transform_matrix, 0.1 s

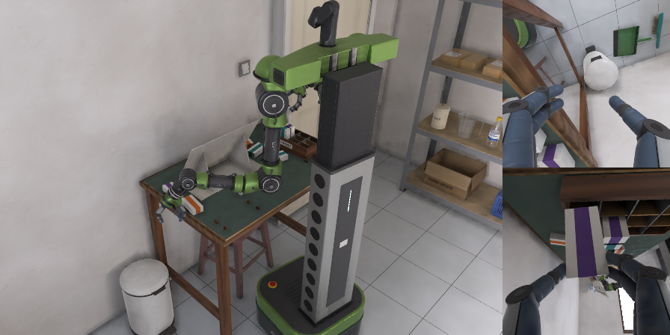R 615 -305 1001, -12 73 -67, -98 -21 -5, 49, tips 0 -32 145, 12 34 147, -12 34 147. L 309 596 830, 17 3 -98, 26 96 7, 65, tips 0 42 146, 12 -40 146, -12 -40 147. Base. Camera -1218 1221 2168, 68 -48 -55, -57 -82 0
right matrix: 0.181 -0.976 -0.122 0.615 -0.646 -0.212 0.733 -0.305 -0.741 -0.054 -0.669 1.001; gripper: 0.049; thumb: 0.000 -0.032 0.145; index: 0.012 0.034 0.147; middle: -0.012 0.034 0.147
left matrix: -0.950 0.259 0.174 0.309 0.268 0.963 0.028 0.596 -0.161 0.074 -0.984 0.830; gripper: 0.065; thumb: 0.000 0.042 0.146; index: 0.012 -0.040 0.146; middle: -0.012 -0.040 0.147
base: 0.000 0.000 0.000

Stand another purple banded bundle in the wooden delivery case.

right matrix: 0.107 -0.981 -0.161 0.618 -0.618 -0.193 0.762 -0.307 -0.779 0.018 -0.627 0.991; gripper: 0.034; thumb: 0.000 -0.006 0.137; index: 0.012 0.009 0.140; middle: -0.012 0.009 0.140
left matrix: -0.950 0.259 0.175 0.309 0.267 0.963 0.026 0.596 -0.162 0.072 -0.984 0.829; gripper: 0.066; index: 0.012 -0.041 0.146
